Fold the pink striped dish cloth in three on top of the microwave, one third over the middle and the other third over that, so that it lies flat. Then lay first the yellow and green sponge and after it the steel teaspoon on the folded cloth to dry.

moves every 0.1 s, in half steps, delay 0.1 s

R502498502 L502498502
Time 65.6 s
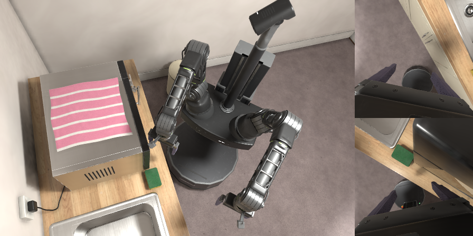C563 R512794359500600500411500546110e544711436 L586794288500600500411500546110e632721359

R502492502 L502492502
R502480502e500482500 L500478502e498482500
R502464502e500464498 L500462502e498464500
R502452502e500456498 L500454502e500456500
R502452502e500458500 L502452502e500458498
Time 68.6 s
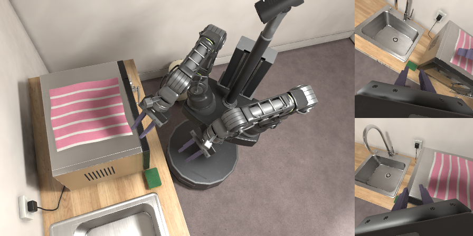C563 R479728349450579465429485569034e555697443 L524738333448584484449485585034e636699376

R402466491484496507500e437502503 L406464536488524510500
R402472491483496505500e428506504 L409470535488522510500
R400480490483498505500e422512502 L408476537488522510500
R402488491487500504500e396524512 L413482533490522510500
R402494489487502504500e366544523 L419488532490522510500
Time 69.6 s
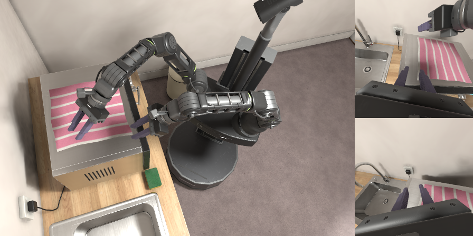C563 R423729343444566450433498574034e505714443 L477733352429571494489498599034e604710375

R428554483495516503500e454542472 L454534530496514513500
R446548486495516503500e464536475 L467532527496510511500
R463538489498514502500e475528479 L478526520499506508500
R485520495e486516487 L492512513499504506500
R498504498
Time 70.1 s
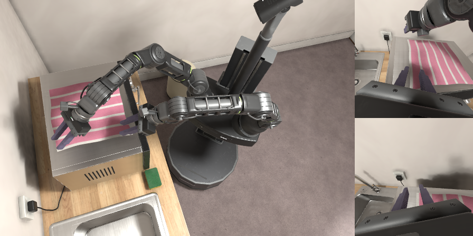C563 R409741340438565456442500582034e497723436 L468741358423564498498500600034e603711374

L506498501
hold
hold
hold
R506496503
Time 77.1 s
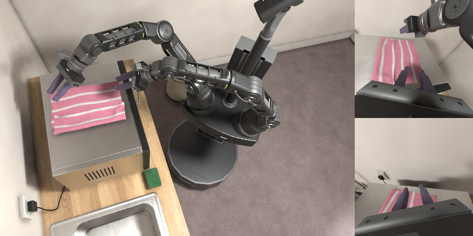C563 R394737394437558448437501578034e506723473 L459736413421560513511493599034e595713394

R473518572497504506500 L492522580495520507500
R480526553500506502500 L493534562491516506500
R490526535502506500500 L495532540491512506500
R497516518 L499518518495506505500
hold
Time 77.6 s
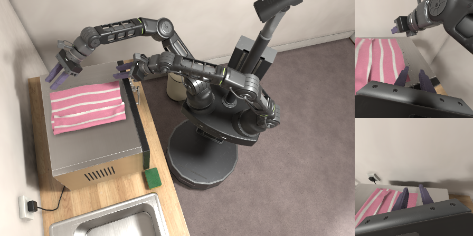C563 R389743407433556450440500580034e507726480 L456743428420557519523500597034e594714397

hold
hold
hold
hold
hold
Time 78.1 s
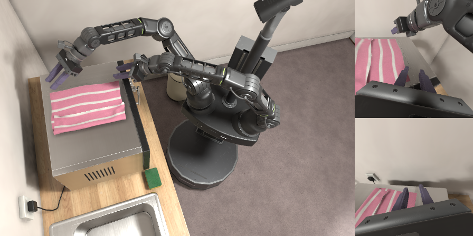C563 R389743407433556450440500580034e507726480 L457743428420557519523500597034e594714397

hold
R502498498
hold
hold
hold
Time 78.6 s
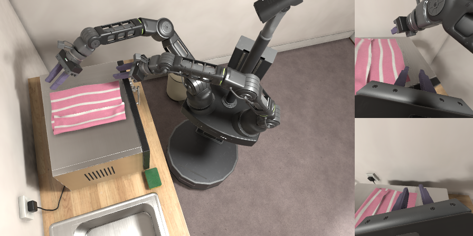C563 R389743407433556450440500580034e507726480 L456743427420557519523500597034e594714396

R505520497500500498500 L505522495498500500500
R506540491503500496500 L506542491498500498500e500502502
R504542491503500496500 L504544489e498502500
R504534491502500498500 L504536491e496502497
R505526495 L505526495
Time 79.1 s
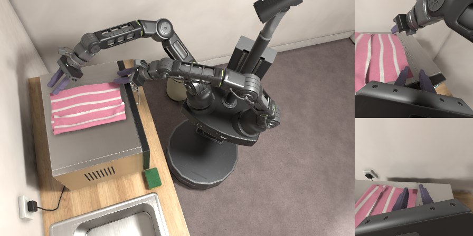C563 R389752405435558451440500580034e506727480 L457753425421558519523500597034e595713396

R504518499 L504518499
L504508499500500498500
hold
L502502500
hold
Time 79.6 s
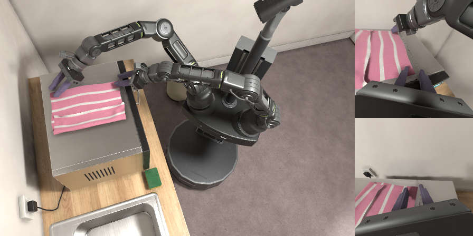C563 R389755405435558451440500580034e506727480 L457755425421558519523500597034e594714396

R502500500500500500466 L502502500500500500466
hold
hold
hold
hold
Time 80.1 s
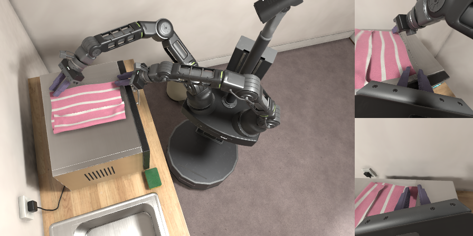C563 R390755405435558451440500580017e506727480 L457755425421558519523500597017e594714396

hold
hold
hold
hold
hold
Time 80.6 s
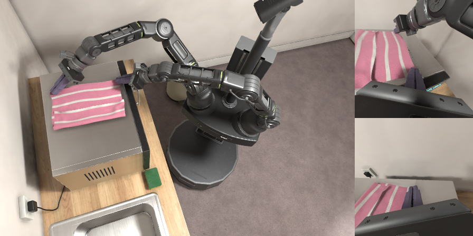C563 R390755405435558451440500580002e506727480 L457755425420558519523500597002e594714396

hold
hold
R503480496 L507482497
R504460491500500502500 L508460491500500500500
R510446479 L512446480
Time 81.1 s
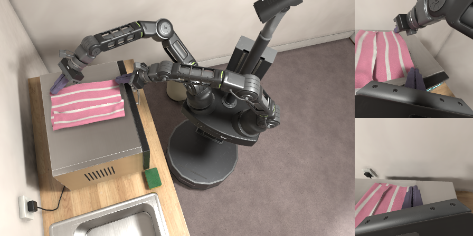C563 R390751404435558451440500580002e506726479 L457751424421558519523500597002e595713395

R514444468497502504500 L513448472500502502500
R516450458 L515450460
R517456448 L519456449
R519466440500502500500 L521468441500502498500
R521478437 L522480435
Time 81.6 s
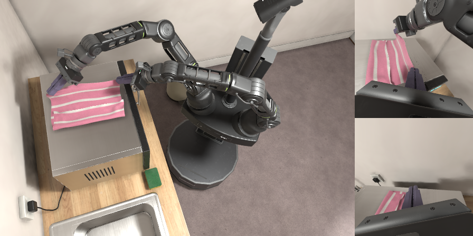C563 R393739392434557452441500581002e507720470 L461739412420557519524501597002e599711388

R519494436502502498500 L521496437501502496500
R519506440502502498500 L523508441
R518516446502502498500 L520518447498500498500
R519524453503502496500 L519524453499500496500
R515528460 L515528462
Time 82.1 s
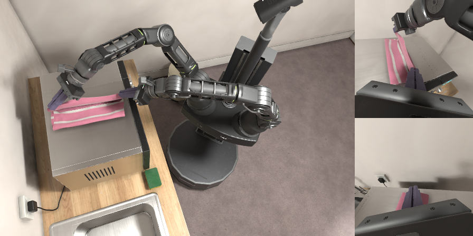C563 R398742375434560454443500582002e506717460 L465742395422560520525500597002e603710379

R512530468500502498500 L511532470498502498500
R510530475502500498500 L510532475498502498500
R509526481502500498500 L509528481498500498500
R506516491 L508516491500500498500
R504504499 L507504497
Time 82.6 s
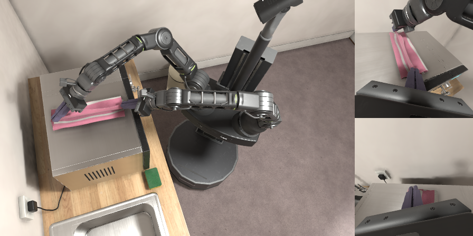C563 R399750369435562456444500583002e504717457 L466750389423561520526500597002e604710375

R504498501500500500500
hold
hold
hold
hold
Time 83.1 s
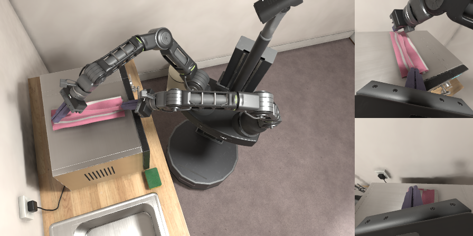C563 R399750369435562456444500583002e504717457 L467750389424561520526500597002e604711375

R502496502
hold
hold
hold
R504498503500500500532 L504498501500500500533
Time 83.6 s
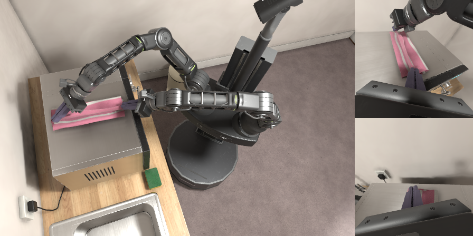C563 R399750369435562456444500583002e504717457 L467750389424561520526500597002e604711375

hold
hold
hold
hold
hold
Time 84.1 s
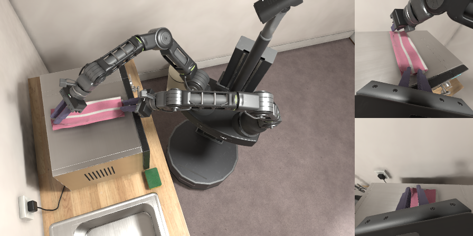C563 R399750369435562456444500583029e504718458 L467750389424561520526500597030e604711375

hold
hold
hold
hold
R510500479 L509500481500500500540
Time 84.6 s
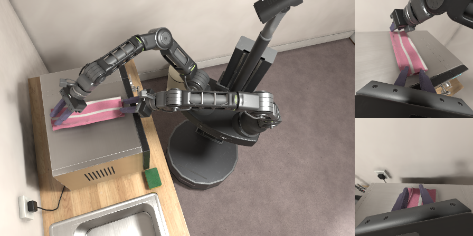C563 R399750369435562456444500583034e504717458 L467750389424561520526500597035e604711375

R515498460500500500503 L515498462500500500540
R515474460500500502500 L515474460500500502540
R513442474497500504500 L514446468500500502540
R514420490497494506500 L517430473499502504540
R513412506497488506500 L522430467499502504536
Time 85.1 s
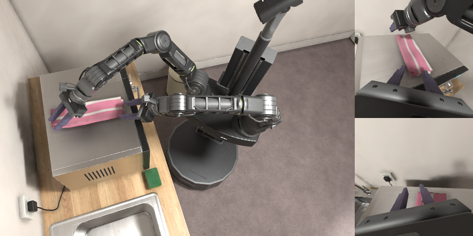C563 R402739361435560454442500581037e503717453 L470740379423560521526501597065e607710371

R514422537499480506500 L537448452497506504500
R516438568501476504500 L549470440498510502500
R516460590503478505500 L556494439498512502500
R517478600506482503500e512514571 L557512441500512500500
R520492603506484503500 L555526445500512498500
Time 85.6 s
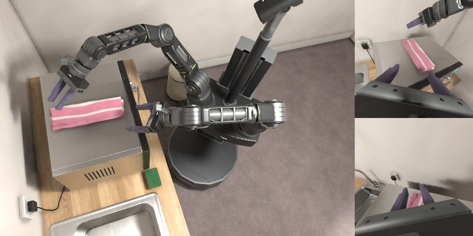C563 R406725379442559443428496569037e507718466 L482735363424559526534503594092e616709363

R522502603506488501500 L548530448500510498500
R524508606506490501500 L545536453500510498500
R526512604506490501500 L545538455500510500500
R529516603506492501500e521534567 L540540458500508500500
R531520601508494501500e524536561 L538542458500508498500
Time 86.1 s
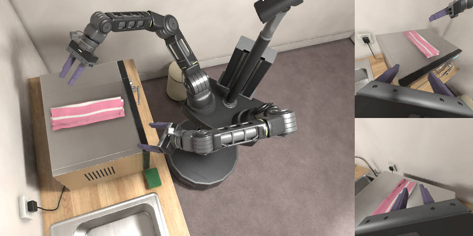C563 R412727407446560441422490561037e513725486 L493745350427560533543503590092e623711355

R531524601508494499500 L535544462500508498500
R533526599506494499500 L533544463500508500500
R535528598506492501500 L533546463500508500500
R537532598508492501500 L531548465500508500500
R540536594508494499500e555510536 L526548468500508500500
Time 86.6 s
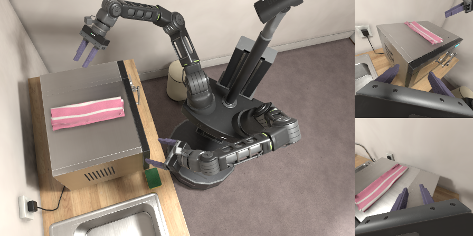C563 R421735435449563442418485556037e523735501 L502758339430560539550502587092e627716348

R540540592506494499500e564498530 L526548468500508500500
R543544589506492499500e560502527 L526550468500508500500
R543546587506492499500e555506522 L521552471500506500500
R544550583507490497500e556500514 L517554473500506500500
R547556577507490497500e553500511 L517554475500508500500
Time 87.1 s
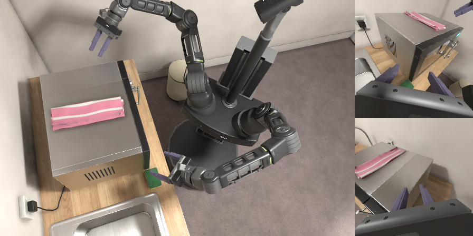C563 R432747459454567442414483549037e541736508 L507772331433560544556502583092e627723341

R550560572507490497500e551504511 L516554476500508500500
R551564568505488497500e545506510 L514554478500508500500
R550570560503486496500e537506507 L509554481500508500500
R552576552503484494500e532504504 L507554485500508500500
R551582544503482494500e524502502 L507552485500508500500
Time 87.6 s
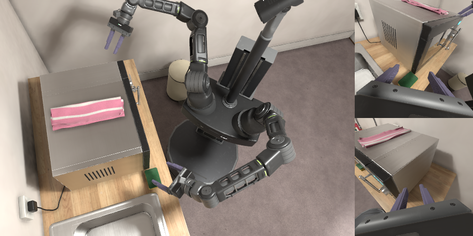C563 R446767476463570439409484537037e554737510 L510788325437560549563502578092e624732334

R553584536501482492500e520502502 L506552487500508500500
R550588525501480492500e508500499 L502552490500508500500
R550592517501480492500e500498500 L499548494500508500500
R547594508500478490500e493506503 L498544500498508498500
R544596502500478490500e483508503 L498542500498508498500
